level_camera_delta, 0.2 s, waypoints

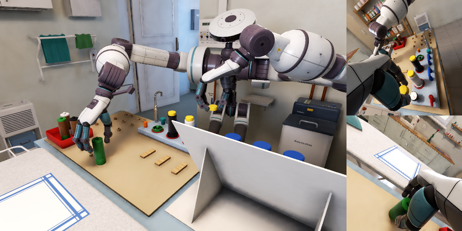R -283 385 680, 0 100 0, -61 0 -79, 54, tips 21 21 153, 30 95 155, 6 96 155. L 140 265 728, 0 100 0, 98 0 -18, 23, tips 21 -37 153, 29 -80 154, 6 -81 154. Base. Camera 479, -1 38 92, 100 2 0

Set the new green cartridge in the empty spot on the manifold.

R501503500500500500501t500500500m500500500 L500500500500500500485t500489498i500506498m500505498 B500500500
